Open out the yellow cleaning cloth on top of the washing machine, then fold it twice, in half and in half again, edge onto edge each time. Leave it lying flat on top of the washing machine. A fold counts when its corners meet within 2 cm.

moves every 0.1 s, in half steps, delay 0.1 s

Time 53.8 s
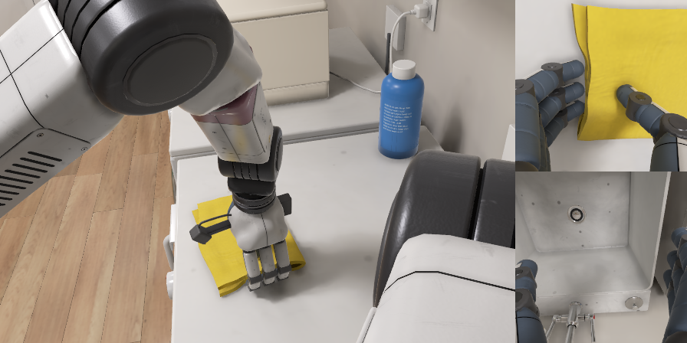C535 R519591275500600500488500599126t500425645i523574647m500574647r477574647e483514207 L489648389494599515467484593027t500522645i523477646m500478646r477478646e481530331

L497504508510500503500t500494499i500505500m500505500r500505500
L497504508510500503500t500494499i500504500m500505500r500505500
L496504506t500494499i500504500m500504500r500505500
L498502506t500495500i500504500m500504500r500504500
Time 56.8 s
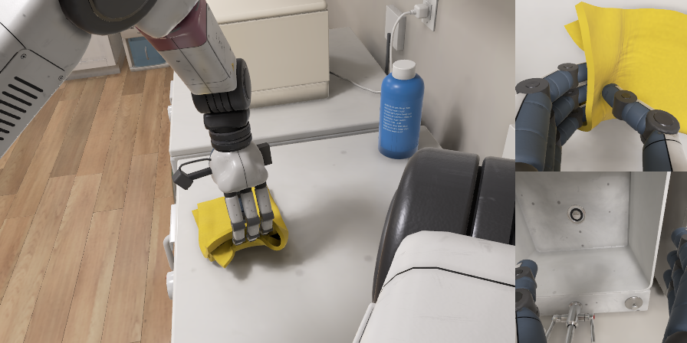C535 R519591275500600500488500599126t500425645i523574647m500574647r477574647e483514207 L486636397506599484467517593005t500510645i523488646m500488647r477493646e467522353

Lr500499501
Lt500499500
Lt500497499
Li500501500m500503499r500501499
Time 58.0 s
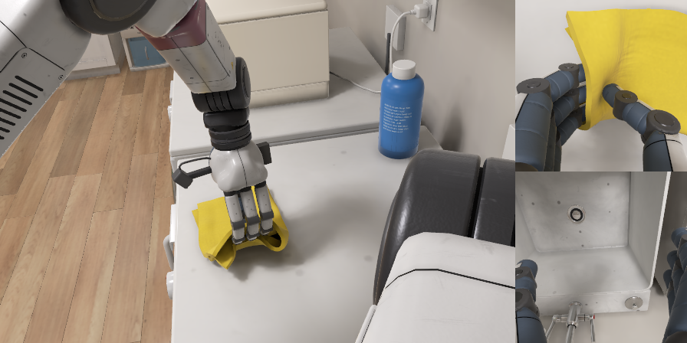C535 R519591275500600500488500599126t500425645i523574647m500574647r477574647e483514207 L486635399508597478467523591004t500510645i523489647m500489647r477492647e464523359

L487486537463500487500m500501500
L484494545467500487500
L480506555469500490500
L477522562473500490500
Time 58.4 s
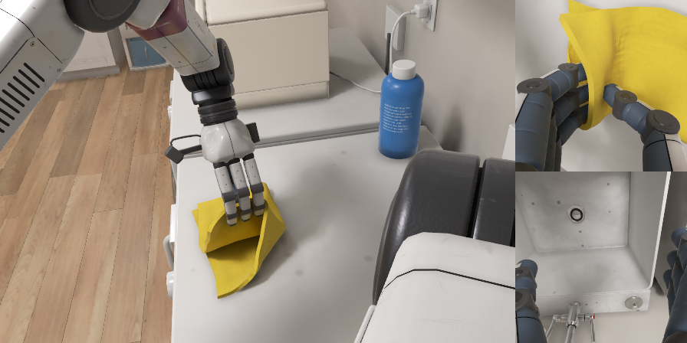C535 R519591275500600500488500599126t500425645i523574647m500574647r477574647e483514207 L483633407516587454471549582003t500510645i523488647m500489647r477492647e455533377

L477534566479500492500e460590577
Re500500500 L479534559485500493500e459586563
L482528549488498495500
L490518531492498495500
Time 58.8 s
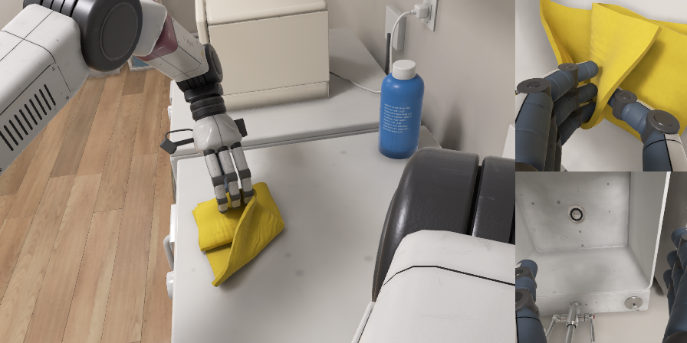C535 R519591275500600500488500599126t500425645i523574647m500574647r477574647e483514207 L478639420520578441474562574003t500510645i523488647m500489647r477492647e448552391

hold
L500500502
hold
hold
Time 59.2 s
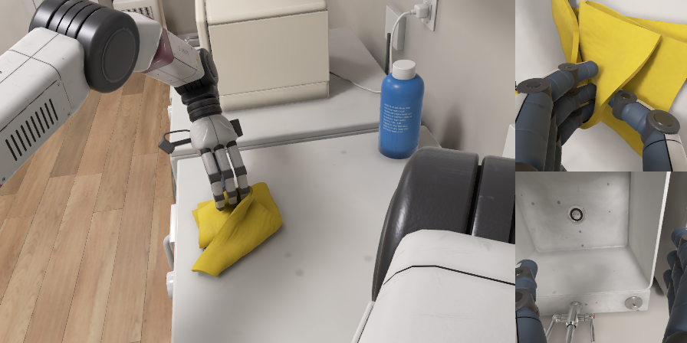C535 R519591275500600500488500599126t500425645i523574647m500574647r477574647e483514207 L477640422522576439474564572003t500510645i523488647m500489647r477492647e446554392

hold
hold
hold
hold
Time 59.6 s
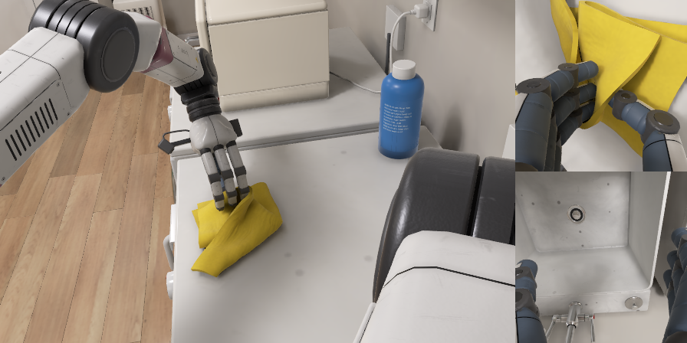C535 R519591275500600500488500599126t500425645i523574647m500574647r477574647e483514207 L477640422522576439474564572003t500510645i523488647m500489647r477492647e446554392

hold
hold
hold
hold
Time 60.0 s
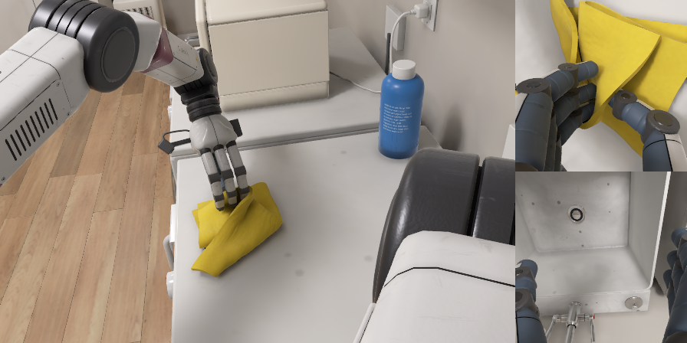C535 R519591275500600500488500599126t500425645i523574647m500574647r477574647e483514207 L477640422522576439474564572003t500510645i523488647m500489647r477492647e446554392

hold
L495502512
L492504523
L490506529
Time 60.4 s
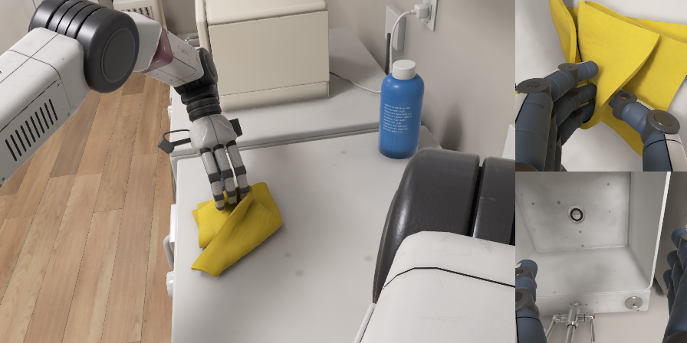C535 R519591275500600500488500599126t500425645i523574647m500574647r477574647e483514207 L476640424522577439474564572003t500510645i523488647m500489647r477492647e445557393

L490504527
L493502515
hold
hold
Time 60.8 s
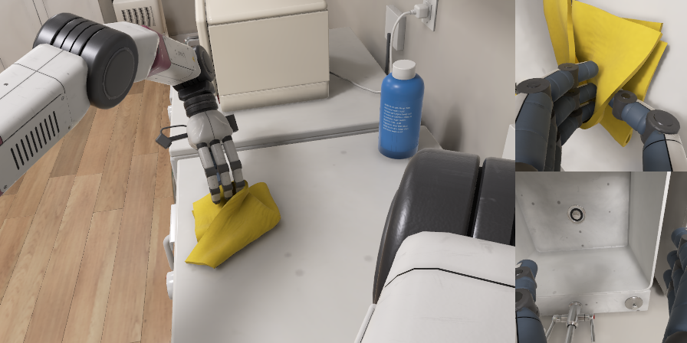C535 R519591275500600500488500599126t500425645i523574647m500574647r477574647e483514207 L475641428522576439474564572003t500510645i523488647m500489647r477492647e444561395

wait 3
Lt500505501i500496500m500496500r500495500
Lt500514501i500489500m500488500r500486500
Lt500519500i500484500m500483500r500484500
Lt500517500r500484500
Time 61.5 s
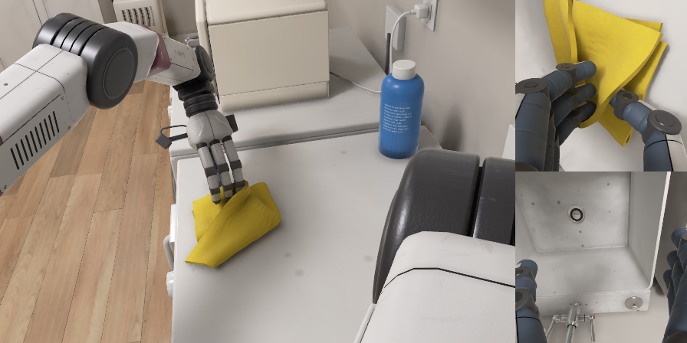C535 R519591275500600500488500599126t500425645i523574647m500574647r477574647e483514207 L475641428522576439474564572017t500517646i523482647m500483647r477484647e444561395

Lm500491500
hold
hold
hold
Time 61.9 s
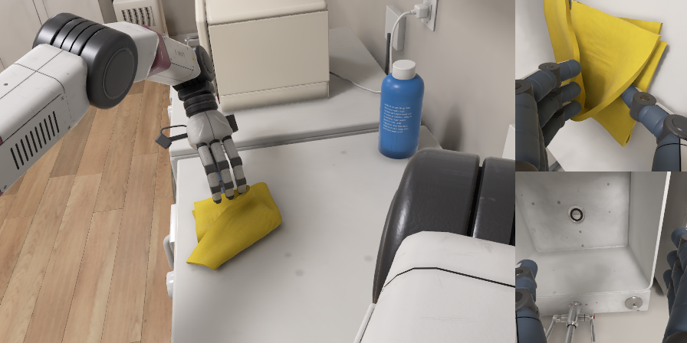C535 R519591275500600500488500599126t500425645i523574647m500574647r477574647e483514207 L475641428522576439474564572042t500531645i523472647m500471647r477471647e444561395

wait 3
L500500502
L497496512
L492490521502500502500
L492476521512500505500
L497462514523500510500e526432474
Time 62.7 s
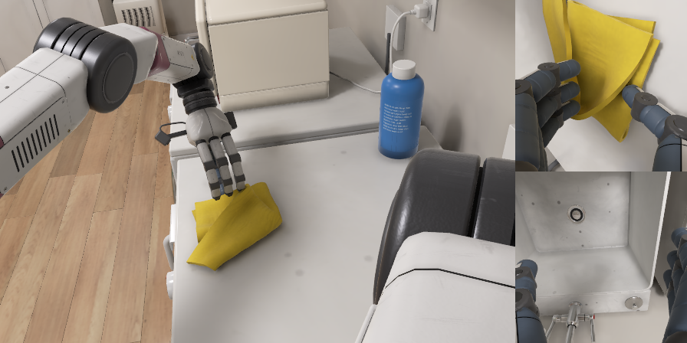C535 R519591276500600500488500599126t500425645i523574647m500574647r477574647e483514207 L474639432521579442473562574042t500531645i523472647m500471647r477471647e443561395

Re500500500 L502450498537500513500e552388444
L501448482547498518500e567368413
L499462460546486522500e566374395
L501480438542474523500
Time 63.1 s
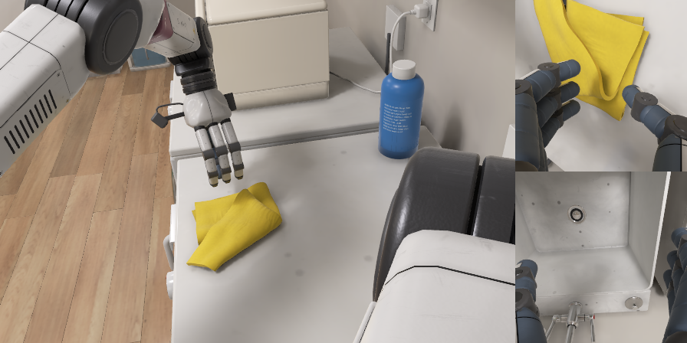C535 R519591275500600500488500599126t500425645i523574647m500574647r477574647e483514207 L474630429512594469464533587042t500531645i523472647m500471647r477471647e455536379

L502496426538468523500
L504500422535468521500
L501502430529474518500
L500502448521480514500
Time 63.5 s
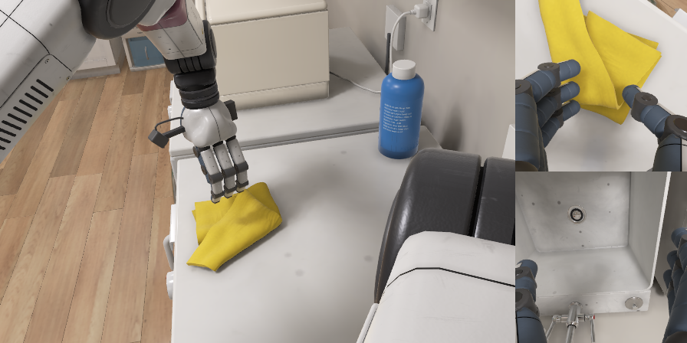C535 R519591275500600500488500599126t500425645i523574647m500574647r477574647e483514207 L474629414502600497442504581042t500531645i523472647m500471647r477471647e469524352

L500504472510488507500
hold
hold
L500500500
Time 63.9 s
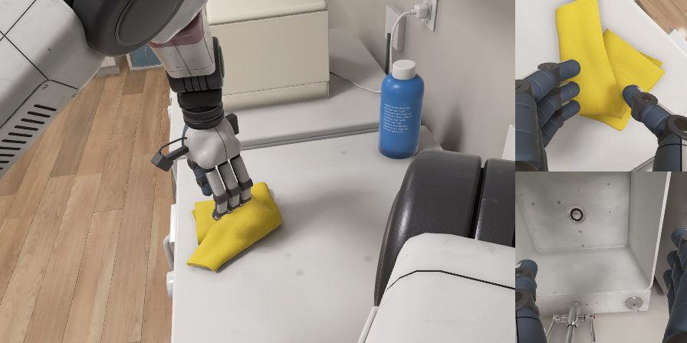C535 R519591275500600500488500599126t500425645i523574647m500574647r477574647e483514207 L474630411499600501437498578042t500531645i523472647m500471647r477471647e472524346

L500502502t500499500m500501500r500501500
L503514512500490500500e503512514
L508528525500476500500e508528527
L510538531500470500500
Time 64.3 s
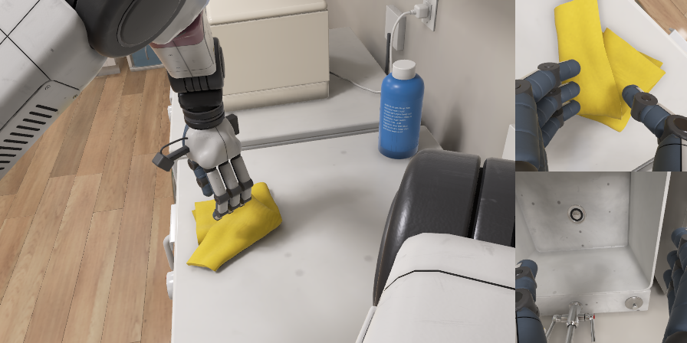C535 R519591275500600500488500599126t500425645i523574647m500574647r477574647e483514207 L474632412499600501433498574041t500530645i523472647m500471647r477472647e473527349

L509540533498468498500
L508538527500474498500
L504534520500480498500
L503528510
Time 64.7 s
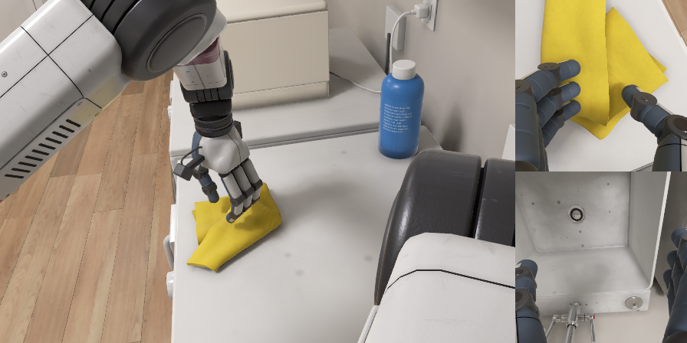C535 R519591275500600500488500599126t500425645i523574647m500574647r477574647e483514207 L476640419499600500419499559041t500530645i523472647m500472647r477472647e476536355

L502522504500496500500
L500512500
hold
hold
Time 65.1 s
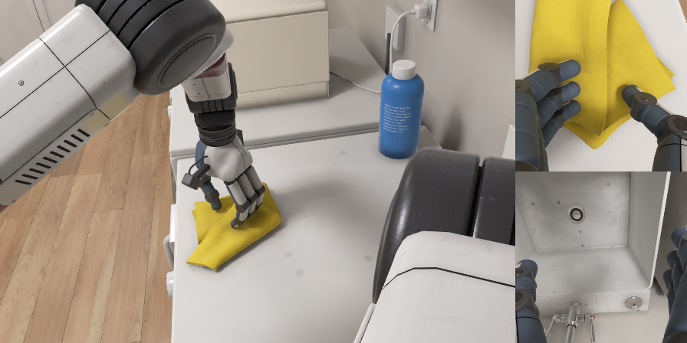C535 R519591275500600500488500599126t500425645i523574647m500574647r477574647e483514207 L476644420499600500417500556041t500530645i523472647m500472647r477472647e476538356

hold
L504502496496500496500t500494500i500506500m500506500r500505500
L508504495495500492500
L510502495497500492500t500494500i500506500m500506500r500505500
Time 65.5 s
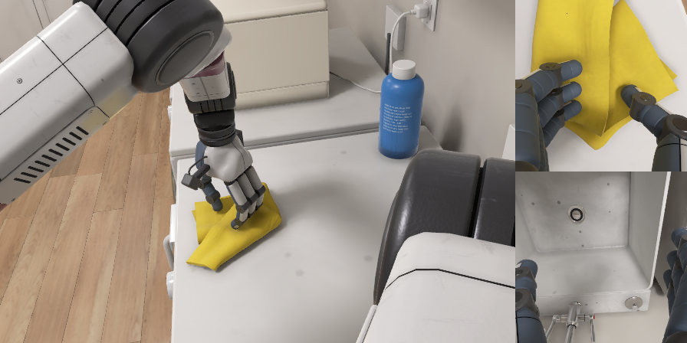C535 R519591275500600500488500599126t500425645i523574647m500574647r477574647e483514207 L477644419502600498417503556034t500527645i523476647m500476647r477475647e475537357

L506502496498500496500t500494500i500505500m500506500r500505500
L506500494500500502500t500494500i500505500m500506500r500505500
L506500494502500504500t500494500i500505500m500506500r500505500
L508500495505500508500t500494500i500504500m500506500r500505500
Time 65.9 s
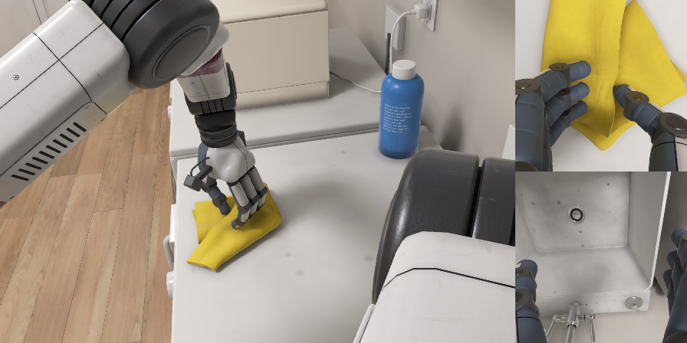C535 R519591275500600500488500599126t500425645i523574647m500574647r477574647e483514207 L479644418503600498417504556021t500520645i523483646m500482647r477481647e476537356

L508500495507500511500t500494499i500504500m500506499r500505500
L506498496507500509500t500494500i500504501m500506500r500505500
L504500498t500494500i500504501r500505500
L502500498502500502500t500499500i500499500m500501500r500501500
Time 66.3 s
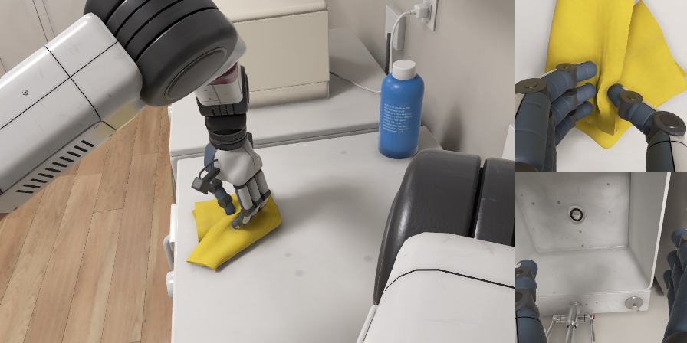C535 R519591275500600500488500599126t500425645i523574647m500574647r477574647e483514207 L480644417497600502417496556008t500514645i523488647m500488647r477487647e479539352

L500500500500500500500t500495498i500502499m500503499r500503499
L494494504495500492500t500491496i500504498m500505498r500505498
L489486507489500483500t500490496i500505499m500506498r500506498
L485482511485500481500
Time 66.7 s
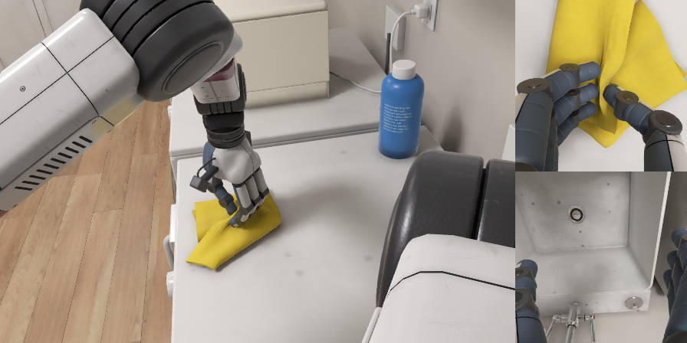C535 R519591275500600500488500599126t500425645i523574647m500574647r477574647e483514207 L479642418505600497417506556003t500510644i523492645m500490646r477492645e476536355

L487482509487500483500
L492490505493502489500r500501500e468480530
Lt500495498m500505499e485492515
L500500500t500496499i500499501m500504499r500499501
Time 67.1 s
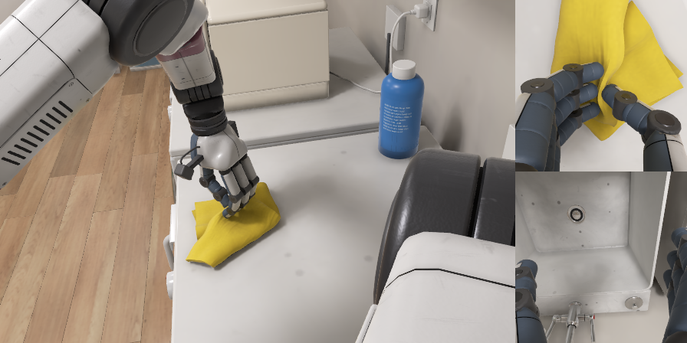C535 R519591275500600500488500599126t500425645i523574647m500574647r477574647e483514207 L477640419511599492419514556003t500510644i523493645m500489647r477493645e469532362

hold
Lt500497499
Lt500498499m500504499
L501500508496506496500t500499499i500499500m500503499r500499500
L504500522491518489500t500499500
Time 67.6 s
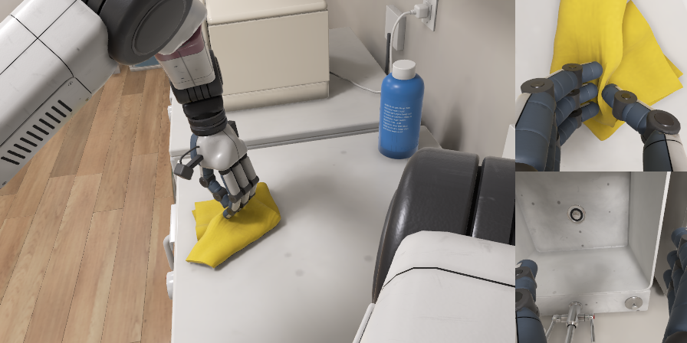C535 R519591275500600500488500599126t500425645i523574647m500574647r477574647e483514207 L478640419511599492419514557003t500510644i523492646m500489647r477492646e469533363

L505502535485528485500
L507504537483532483500t500499500
L511504535485532485500t500499500
L515502535485532485500t500501500r500499501
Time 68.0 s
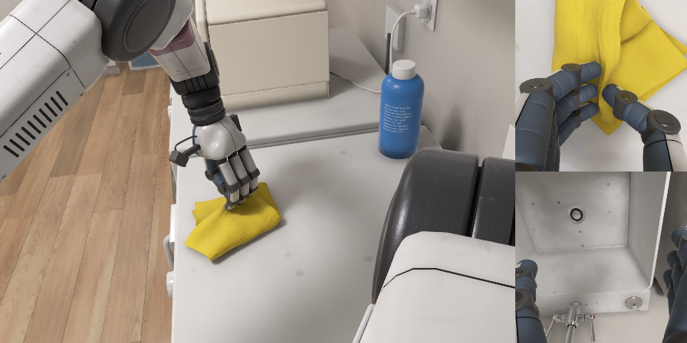C535 R519591275500600500488500599126t500425645i523574647m500574647r477574647e483514207 L479640425519596478434529570003t500510645i523491646m500489647r477491646e461539376

L519500534485534487500
L522500532487536491500i500499500
L524500530488536493500
L528500530487534491500t500499500m500502500
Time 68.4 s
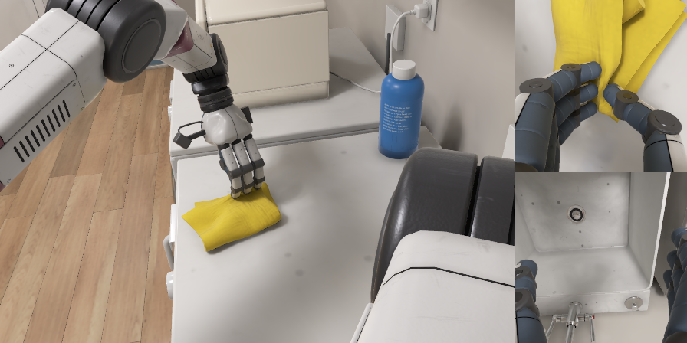C535 R519591275500600500488500599126t500425645i523574647m500574647r477574647e483514207 L484640432518591463457541580004t500511645i523491646m500490647r477490647e456552386

L520500524490526493500
hold
hold
hold
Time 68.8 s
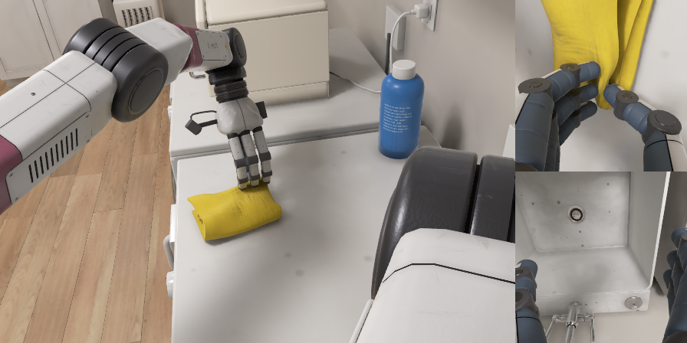C535 R519591276500600500488500599126t500425645i523574647m500574647r477574647e483514207 L487640435515588456470547583004t500511645i523490646m500490647r477490647e453563390

hold
L500500502
hold
Lm500501499
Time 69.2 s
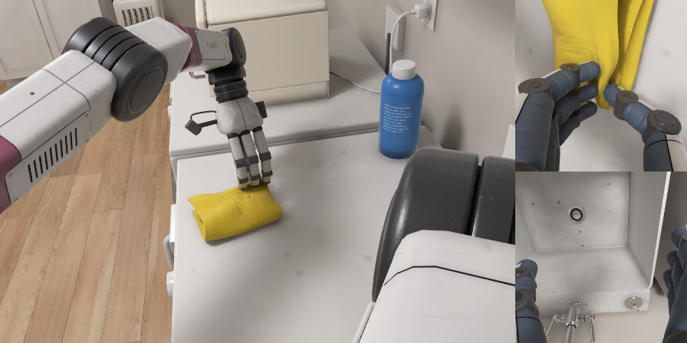C535 R519591275500600500488500599126t500425645i523574647m500574647r477574647e483514207 L487640435515588456470547583004t500511645i523490646m500490647r477490647e453562390

Lt500504500i500496501m500496500r500495500
Lt500513500i500487501m500488500r500487500
Lt500518500i500483500m500484499r500483500
Lt500516500i500485500m500485500r500485500
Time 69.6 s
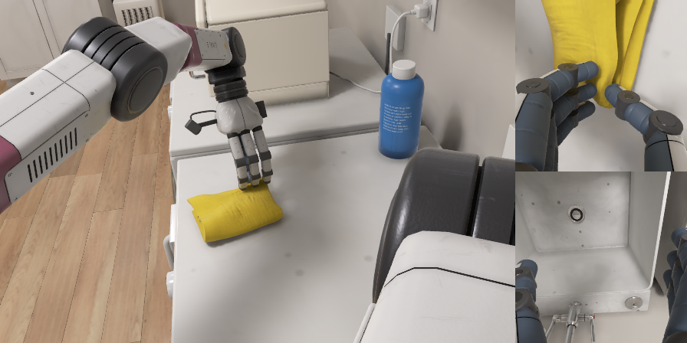C535 R519591275500600500488500599126t500425645i523574647m500574647r477574647e483514207 L487640436515588456470547583016t500518645i523483647m500484647r477483647e453562390

Lm500490500r500491500
Lm500495500
hold
hold
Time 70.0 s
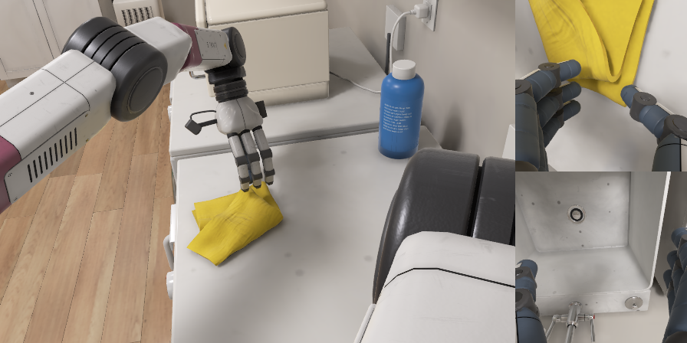C535 R519591275500600500488500599126t500425645i523574647m500574647r477574647e483514207 L487640436515588456470547583042t500531645i523471647m500471647r477471647e453562390

hold
L500498502
L497488510
L493476515504500500500
L489466507518500505500
L485458493533500513500e537382443
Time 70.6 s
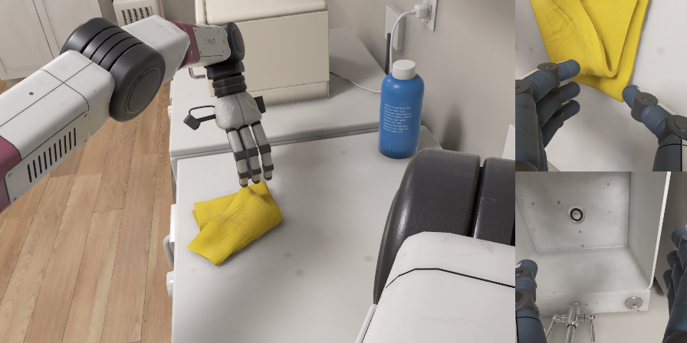C535 R519591276500600500488500599126t500425645i523574647m500574647r477574647e483514207 L485636438514591461469542586042t500531645i523471647m500471647r477471647e454557389

L465462479535500513500e531376430
L440478471527502510500e519398437
L432494473519500508500e508426452
L442498475515500507500e505446460
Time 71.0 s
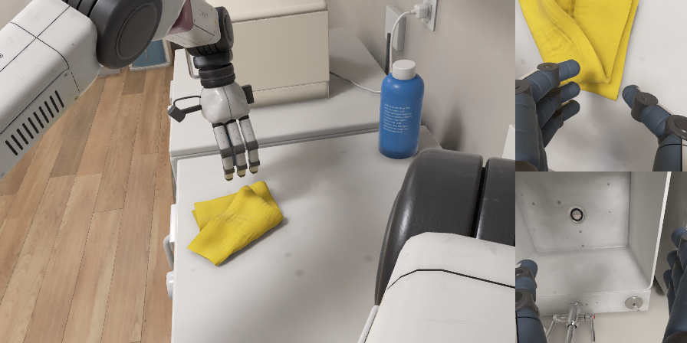C535 R519591275500600500488500599126t500425645i523574647m500574647r477574647e483514207 L476631434508597479467522592042t500531645i523471647m500471647r477471647e458535376

L465496483e502470478
L485498493
L496502500500500502500
hold
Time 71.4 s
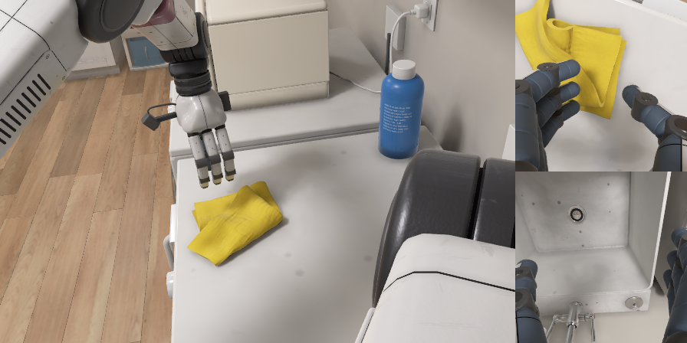C535 R519591275500600500488500599126t500425645i523574647m500574647r477574647e483514207 L470630431506599484467517593042t500531645i523471647m500471647r477471647e458531373

Lt500498500i500501500m500501500r500502500
L503504488504480502500t500496499i500502499m500502499
L510514471508452507500t500499500i500501500m500501500r500501500
L515518457509434509500
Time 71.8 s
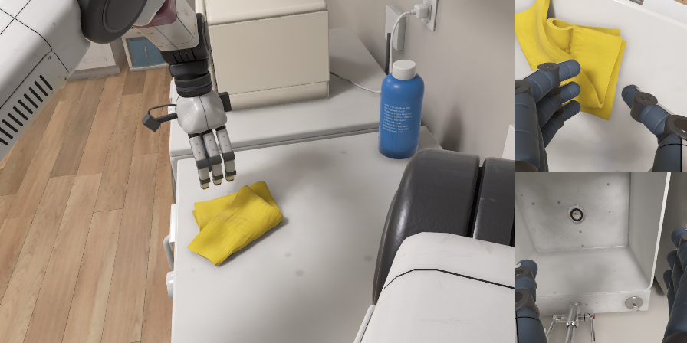C535 R519591276500600500488500599126t500425645i523574647m500574647r477574647e483514207 L470631429506599487457514589039t500529645i523472646m500472646r477472647e462531369

L516518453511430509500e549496438
L511520459511434509500e544504445
L509524467509440509500e542516455
L508530479506460504500
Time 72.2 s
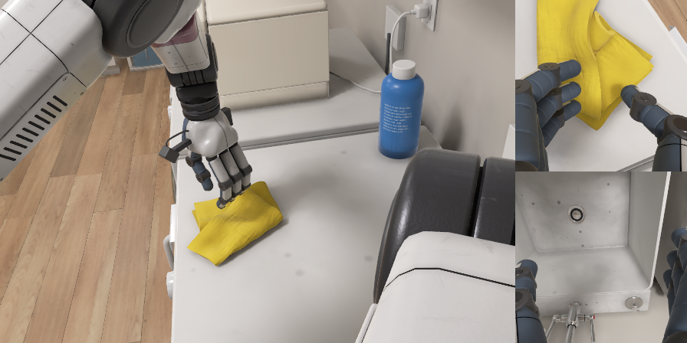C535 R519591275500600500488500599126t500425645i523574647m500574647r477574647e483514207 L473636420502600498416503554040t500529645i523472647m500472647r477472647e472531357

L505532488502484502500
L502530496
L500528500
L500520500
